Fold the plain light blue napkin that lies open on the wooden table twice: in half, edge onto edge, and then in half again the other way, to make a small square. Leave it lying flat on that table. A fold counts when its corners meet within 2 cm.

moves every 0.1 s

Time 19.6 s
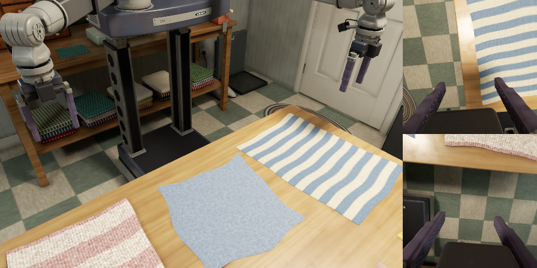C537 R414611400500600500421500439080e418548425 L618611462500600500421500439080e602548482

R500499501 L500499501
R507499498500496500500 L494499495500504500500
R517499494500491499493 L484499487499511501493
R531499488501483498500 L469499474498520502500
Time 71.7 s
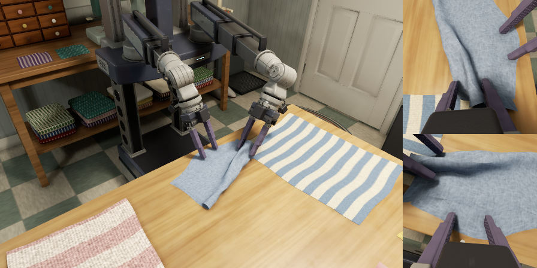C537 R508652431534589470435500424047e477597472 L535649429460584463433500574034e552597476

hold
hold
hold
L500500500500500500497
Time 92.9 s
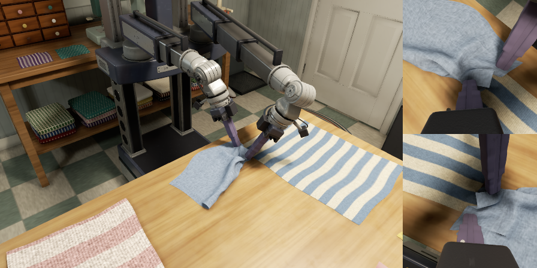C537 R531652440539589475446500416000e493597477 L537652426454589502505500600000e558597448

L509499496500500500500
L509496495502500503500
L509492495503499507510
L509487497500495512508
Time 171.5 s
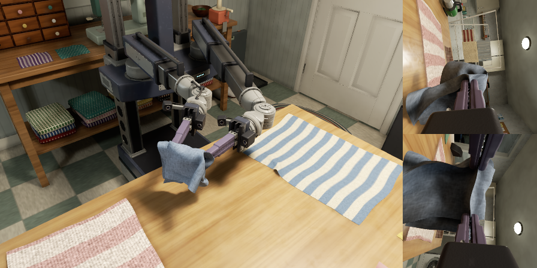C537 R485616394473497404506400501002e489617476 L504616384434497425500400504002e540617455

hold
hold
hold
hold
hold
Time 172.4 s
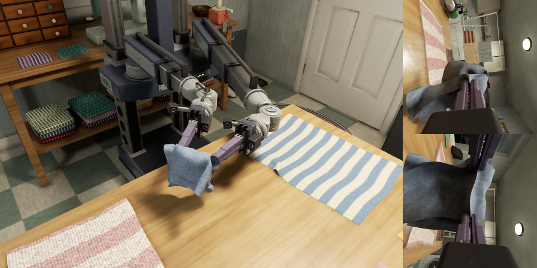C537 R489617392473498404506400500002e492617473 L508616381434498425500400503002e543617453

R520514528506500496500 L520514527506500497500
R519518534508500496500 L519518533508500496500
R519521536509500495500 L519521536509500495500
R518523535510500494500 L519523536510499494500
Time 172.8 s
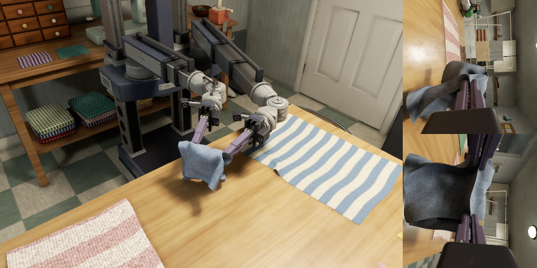C537 R498624405474511404499401489002e498617483 L517624394435510425494401491002e549617464

R518526535511501494500 L518526535511499494500
R517528534512501494500 L518528534512500494500
R517531533514500493500 L517531533514500493500
R516533531515500493500 L517533532515500492500
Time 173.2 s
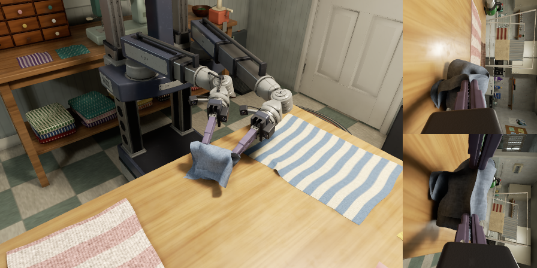C537 R505636418475529408490404473002e502617493 L524636408437529428486404475002e554617475

R516534531516500492500 L516534531516500492500
R516534529516501492500 L516534529515500492500
R513528525513501493500 L513528525513499493500
R510520519510500495500 L510521519510499494500
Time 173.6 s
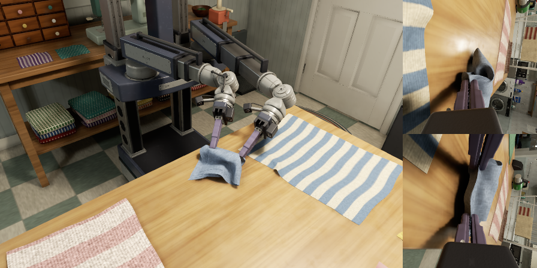C537 R510647429478548415480412456002e505617498 L530647418441547435477413458002e557617482

R505511511505500497500 L505511511
L502504504
hold
R500499500500500500500
hold
L500499500500500500500
hold
R499499500
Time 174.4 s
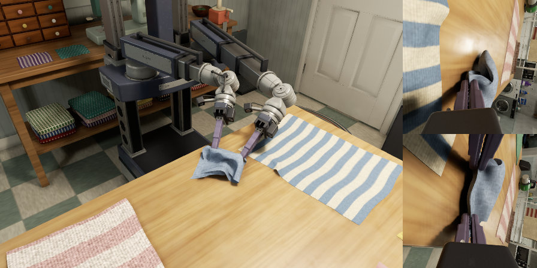C537 R511649431479551417479414453002e506617499 L531649420442551436475414455002e557617483

hold
hold
hold
R500497501499500501510 L500498501499501500510
R500495502498500502518 L501496502498501501519
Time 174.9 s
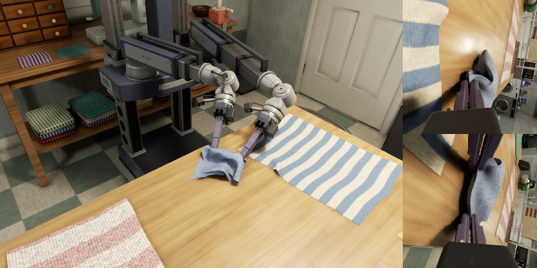C537 R511649431479550416479414454002e506617499 L531649420442550436475414456002e557617483

R501494503498500502500 L501494503497500501500
R502494504498500501500 L502494505497500501500
R504495507 L503495508
R506497512499500500500 L506497512
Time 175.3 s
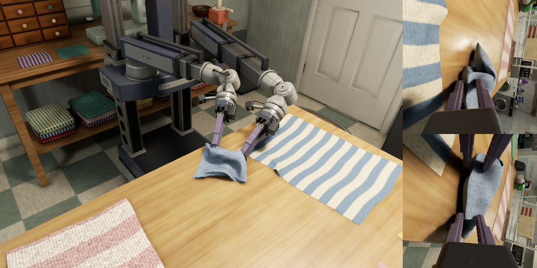C537 R512647433478548415481412456020e507617501 L532647422441548435475413458021e558617485

R508497516499500501500 L508497516499500501500
R509495518498500501500 L509495518498500502500
R508490516495500502500 L509490516496500503500
R507486513493500503500 L506486512494500503500
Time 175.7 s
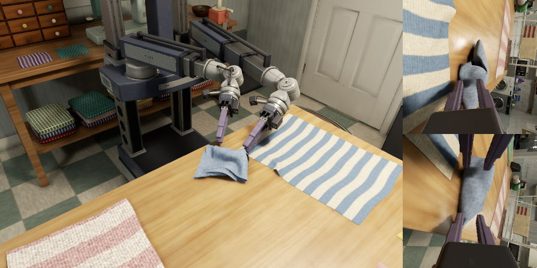C537 R515645438477545414482411458020e509617507 L535645428440545434477411460021e561617492

R503489507 L503489507495500503500
hold
hold
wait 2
R500497500 L500497500
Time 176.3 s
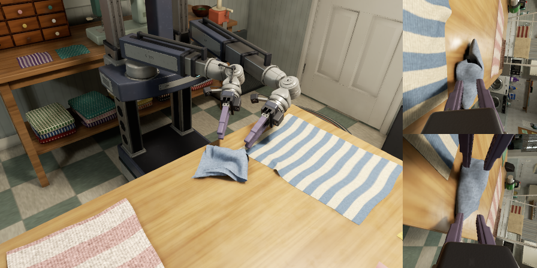C537 R516643440476541412484409462020e510617509 L536643430439541432479409464021e563617495

R500490500e500493500 L500491500e500493500
R500481500e500484501 L500482500e500484500
R500473501e500477501 L500473500e500477501
R500470501500500500500e500475501 L500469501e501475501
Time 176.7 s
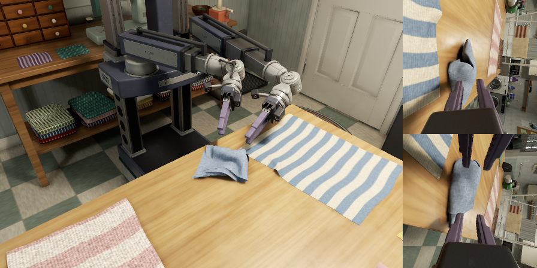C537 R516637440476540412484409463020e510612509 L536637430439540432480409464021e563612495

R500470500e500475501 L500470501e501475501
R500473500e500476500 L499474500500500499500e500476500
R500480500e500479499 L499480500e499479499
hold
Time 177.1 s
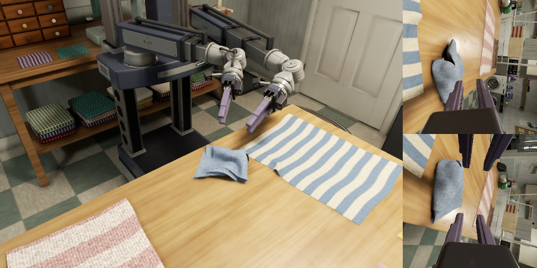C537 R516627440476540412484409463020e511602509 L536627430439540432479409465021e563602495

hold
hold
hold
L500499500
R500499500500500500496 L500499500500500500503
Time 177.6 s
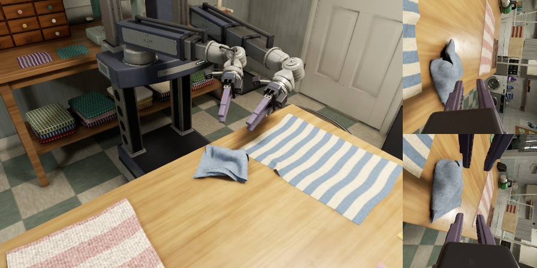C537 R516627440476541412484409462020e511601509 L536627430439540432479409465021e562601495

R498499493499498496500 L499500500503497503500
R495500481498496489490 L498502501508492506508
R490507469500494479500 L496505501513486511500
R487516461506491470488 L495506501517482516505
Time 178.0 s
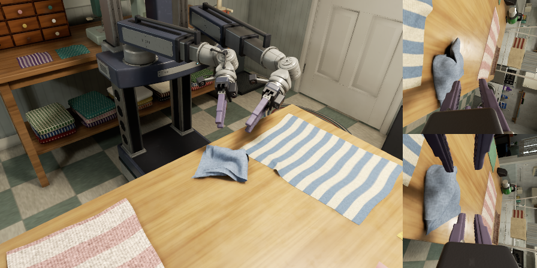C537 R514629432489544411469413461009e504601505 L535628430444543429494413452033e560601496

R485523462511490467500 L494505500517481518500
R485524468515491469500 L494504500515483517500
R487523476517492472500 L495503500513486515503
R489520481519492475500 L497502500510489513500
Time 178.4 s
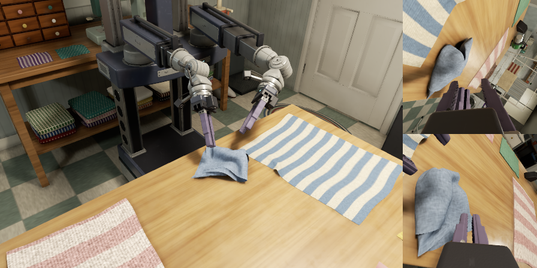C537 R508638419521559422444442441007e484601491 L533630430450546427525426437037e554601499

R490516485519492477500 L497501500508491510500
R491513487520491478503 L497501500507491509503
R491508487522490476503 L497501500508491510500
R492502487524489475493 L496500499508491511504
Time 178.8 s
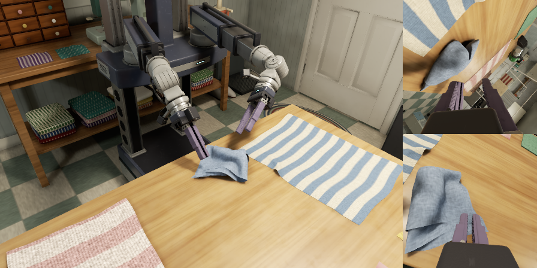C537 R504643414545566440439474425007e468601475 L532631430452547426540436434040e552601499

R492495486526489474500 L496501499508491512500
R490489485528489475500 L495501499510489514504
R488487482531490478500 L495502499512486517500
R486491481535491485500 L494503499514484519504
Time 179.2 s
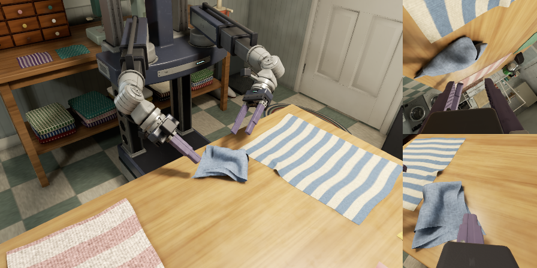C537 R499640407576561478452529417000e451601450 L530632429455548425564459435052e549601499

R486503482538491496500 L494504499514483519500
R488511484539491506500 L495505498514483519500
R493511490527493509500 L496505498513485517500
L497504499510488513500
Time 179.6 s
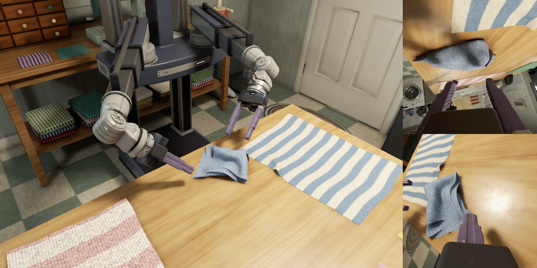C537 R495643401574566513458560433000e447601419 L528634428459552425583488446052e545601499

R500500503503499502500 L498502500506493507500
L499499501502498503503
R500499501 L500499501500500500500
hold
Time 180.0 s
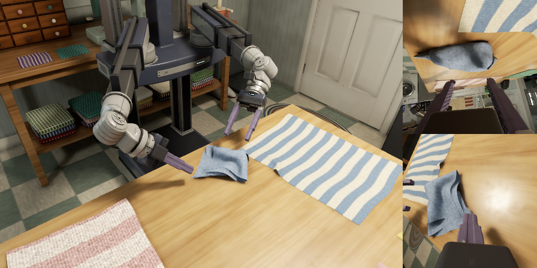C537 R495643402573567514457561433000e447601418 L527634428460553425586493449055e544601498

R500499500
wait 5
R501499501
hold
hold
R500498501
hold
hold
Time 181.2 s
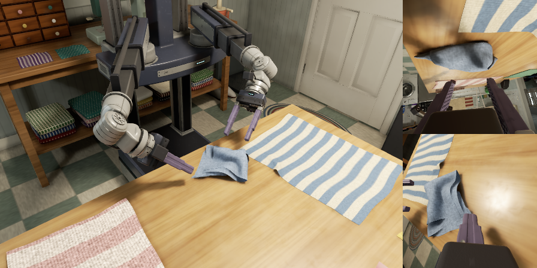C537 R495643402573567514457561433000e448601418 L527635428460553425586493449055e544601499

L500504499504498501500
L499511498508496502500
L496518495512495500500
L494522493514496498500
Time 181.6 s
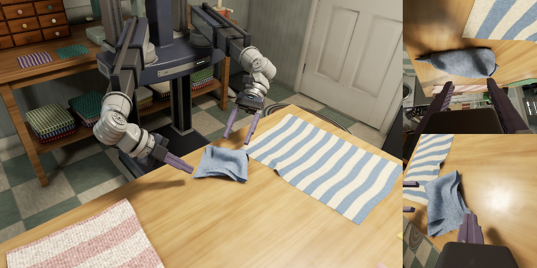C537 R495643402573567514457561433000e448601418 L526639427463559429588498452055e542601496

L491522490513498496500
L490519489512499495500
L489514490508500495500
L491508492505500497500
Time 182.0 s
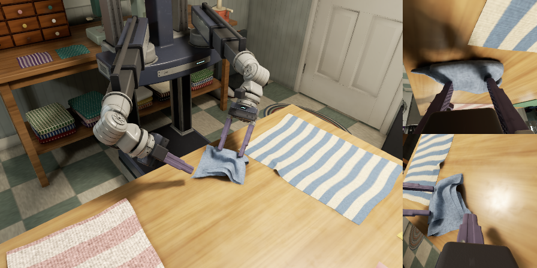C537 R495643402573567514457561433000e448601418 L522646423468572438589500454055e536601486

L495503496503500499500
hold
hold
hold
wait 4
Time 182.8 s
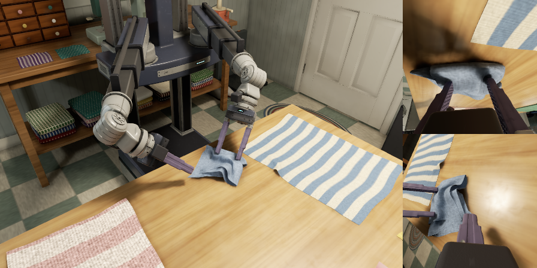C537 R495643402573567514457561433000e448601418 L521647422469574440589501454055e535601483

R503499502505503502500 L500499500500499500500
R505500504511507503500 L500500499501498501500
R508501507518511506500 L499501499502497502500
R510502509522514508500 L498501498503496503500
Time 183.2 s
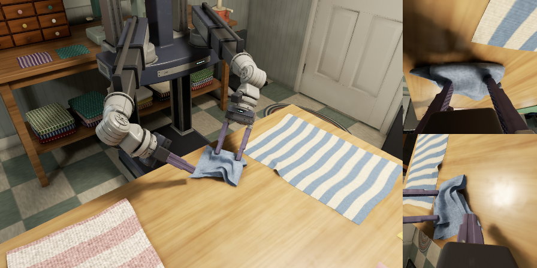C537 R496644403572567517450567445000e449601418 L521648421469574440590502456055e535601483

R513502512524515509500 L497502497504494504500
R515502514522515509500 L498502496505493504500
R516503516514511508500 L498503496505493504500
R515505516505507506500 L498503497505493504500
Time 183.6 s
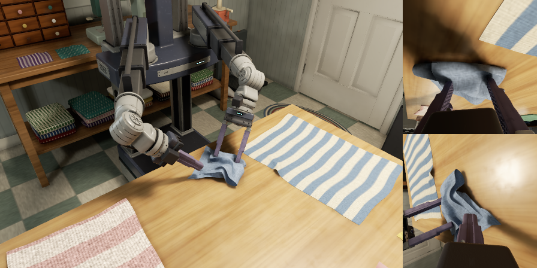C537 R502645408568570523434572477000e456601418 L520649419470576442593509465055e533601480

R512506513499503505500 L498503497505494503500
R508506509497501504500 L499502498503496502500
R504504505498501503500
hold
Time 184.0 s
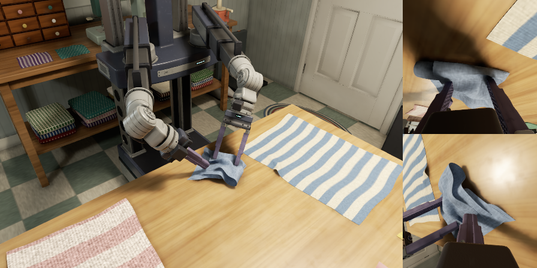C537 R505648412564574520430567478000e461601424 L519650418471578444595514471055e532601478

hold
hold
R501503493499499503500 L500500501501500500500
R501506487498499505500
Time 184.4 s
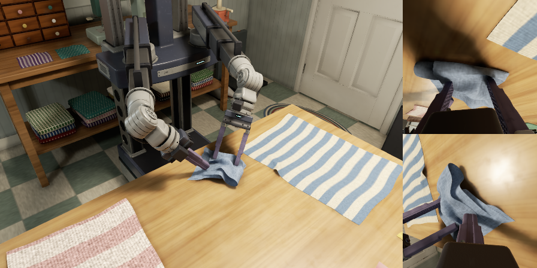C537 R506649410563576519428565477000e462601424 L519650419472578445595514471055e532601478

R501508488498499506500
R500506495498500505500 L501500500
R500503500499500503500
hold
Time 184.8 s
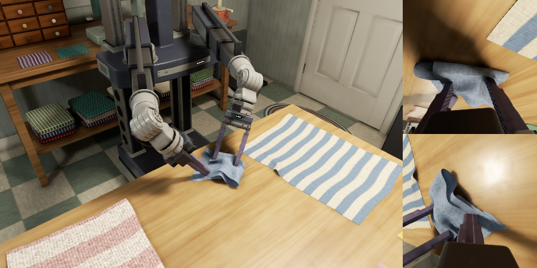C537 R506651408558579518425561476000e465601421 L519651418472579445595514471055e532601477

R501500501500500501500 L500499501500500500500
hold
hold
R500499500
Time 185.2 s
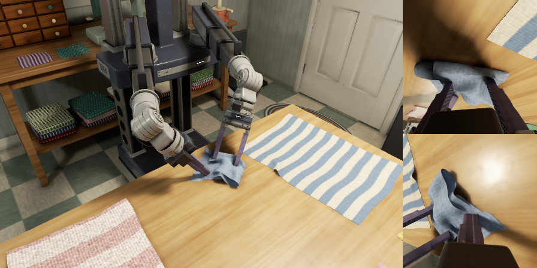C537 R506651408558580518424561476000e465601421 L519651419472579445595513471055e532601478

L501500500501500500500
hold
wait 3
R500500500
R499500500
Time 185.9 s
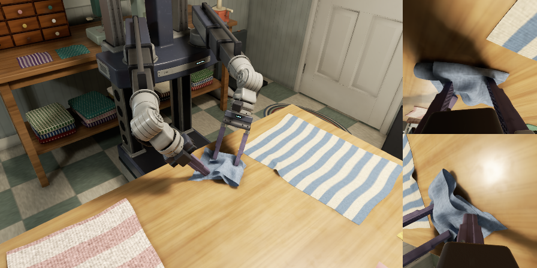C537 R506651408558580518424561476000e465601421 L519651419472579445595513471055e532601477

R496500499
R494500498
R493500497
R493500497
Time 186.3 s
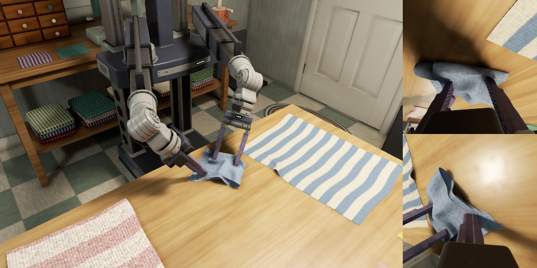C537 R504651407558580518424561476000e463601420 L519651419472579445595513471055e532601477

R492499498
R493499498
R496499499
hold
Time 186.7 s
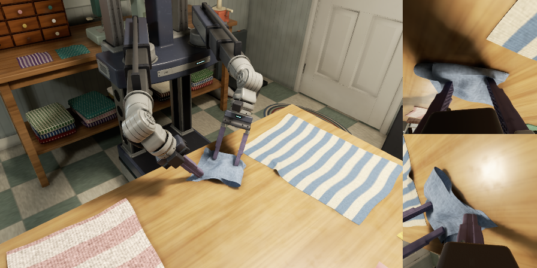C537 R501651406558580518424561476000e461601420 L519651419472579445595513471055e532601477

hold
R499500500
R499500499
R497500498
R495500497
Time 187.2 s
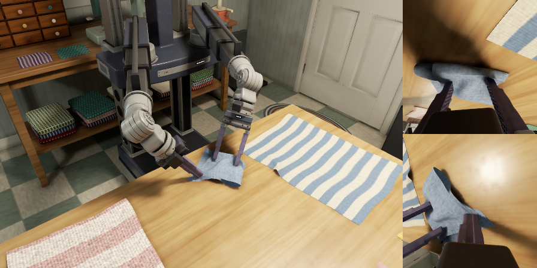C537 R500651406558580518424560476000e461601419 L519651419472579445595513471055e532601477

R493500497
R493499497
R496499498
hold
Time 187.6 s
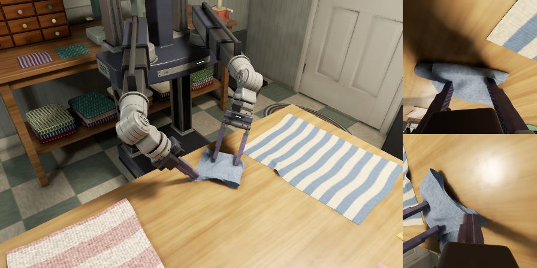C537 R498651405558580518424561476000e458601418 L519651419472579445595513471055e532601477

hold
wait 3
R500495502501500498500
R500492505501500495500
R501492517
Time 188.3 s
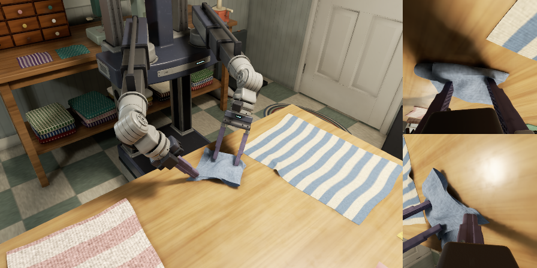C537 R498650405560578519426563476000e457601418 L519651419472579445595513471055e532601477

R504496529
R510500535500500501500
R515502533500500502500
R516503526499500503500
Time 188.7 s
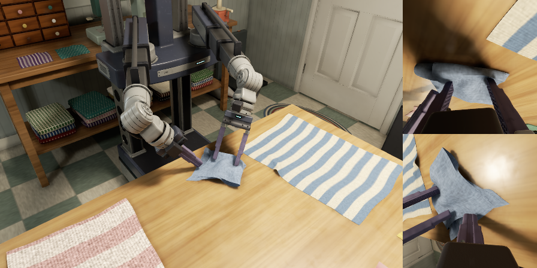C537 R500650416561577519427564476000e460601430 L519651419472579445595513471055e532601477

R514503518499500503500
R508502508
R504500503
hold
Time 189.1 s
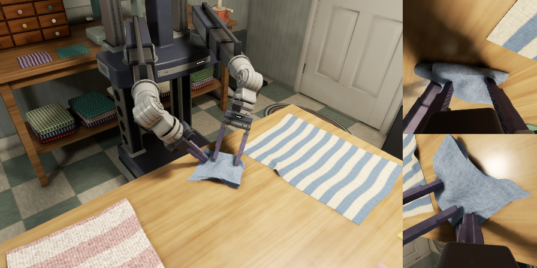C537 R505651422558579518425561476000e464601435 L519651419472579445595513471055e532601477

hold
R500499500
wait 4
R501501499500500501500
R501502499499500502500
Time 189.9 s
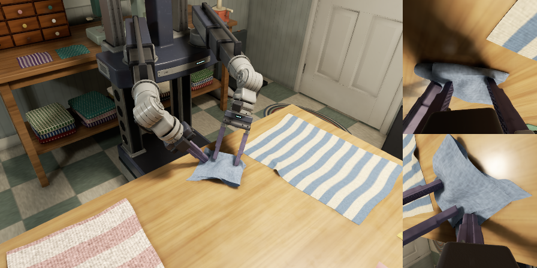C537 R505651421558580518424561476000e464601435 L519651419472579445595513471055e532601477

hold
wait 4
R500500499
R499500499
R497500498
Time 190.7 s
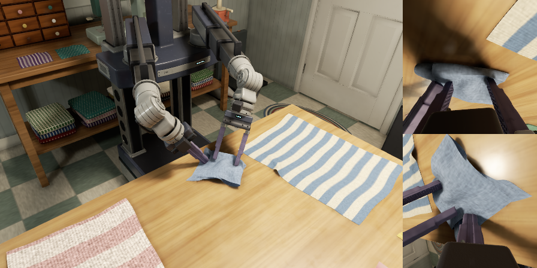C537 R505652421557580518424560475000e464601435 L519651419472579445595513471055e532601477

R495499497
R494499496
R494500497
hold
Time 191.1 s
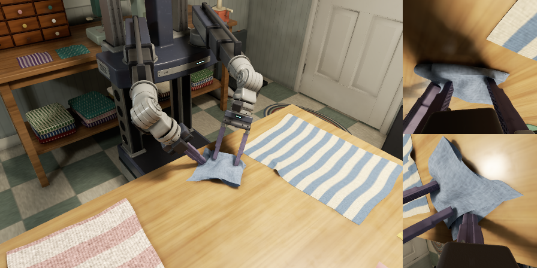C537 R503652420557580518424560475000e462601433 L519651419472579445595513471055e532601477

hold
R500499500
hold
hold
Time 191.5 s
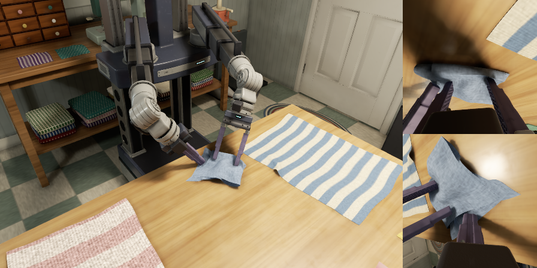C537 R502652420557580518424560475000e462601433 L519651419472579445595513471055e532601477

L500496500498500501500
L502492501495500503500
L508487502493500504500
L515486503492500505500
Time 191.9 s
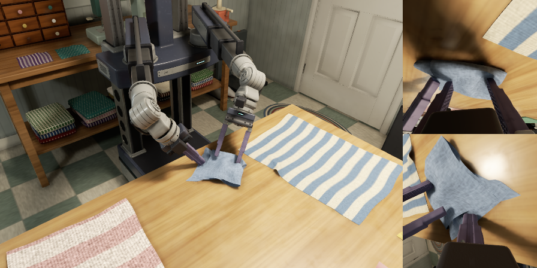C537 R502652420557580518424560475000e462601433 L521648419469574440594515470055e534601480

L517488503493500504500
L515491503
L509495502498500501500
hold
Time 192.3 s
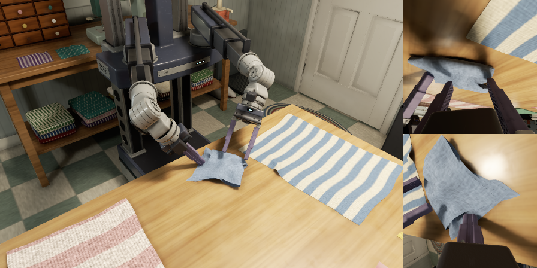C537 R502652419557580518424560475000e462601433 L526645420467570436594516469055e540601483

hold
hold
L502498497502501505500
L505496493504503511500
L510494487508506518500
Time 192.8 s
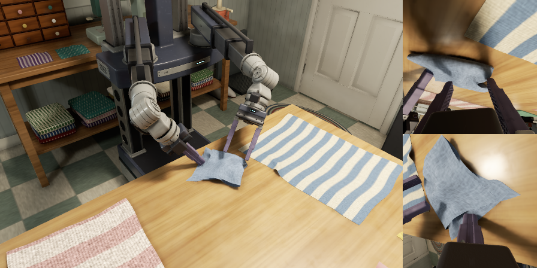C537 R502652420557580518424560475000e462601433 L527645418462569439592523468055e544601481

L511492484512508522500
L510491484517509523500
L508490488520509522500
L503493494524510518500
